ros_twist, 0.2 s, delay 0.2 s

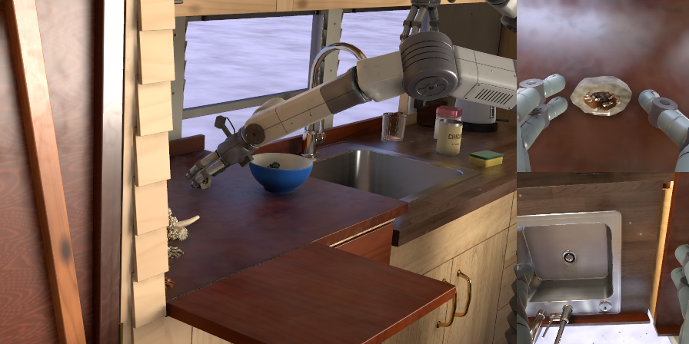R 484 83 1325, 0 0 -100, 0 100 0, 126, tips 0 -75 146, 12 74 147, -12 74 147. L 744 570 1018, 73 8 -68, 11 -99 0, 67, tips 0 43 145, 12 -42 147, -12 -42 147. Camera -511 2003 1549, 59 -77 -26, -78 -62 6

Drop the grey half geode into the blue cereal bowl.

right_twist: {linear: {x: 0.000, y: 0.000, z: 0.000}, angular: {x: 0.00, y: 0.00, z: 0.00}}
right_gripper: {position: 0.126}
right_thumb: {thumb_x: 0.000, thumb_y: 0.000, thumb_z: 0.000}
right_index: {index_x: 0.000, index_y: 0.000, index_z: 0.000}
right_middle: {middle_x: 0.000, middle_y: 0.000, middle_z: 0.000}
left_twist: {linear: {x: 0.000, y: 0.000, z: 0.000}, angular: {x: 0.00, y: 0.00, z: 0.00}}
left_gripper: {position: 0.053}
left_thumb: {thumb_x: 0.000, thumb_y: -0.014, thumb_z: 0.000}
left_index: {index_x: 0.000, index_y: 0.013, index_z: 0.000}
left_middle: {middle_x: 0.000, middle_y: 0.013, middle_z: 0.000}
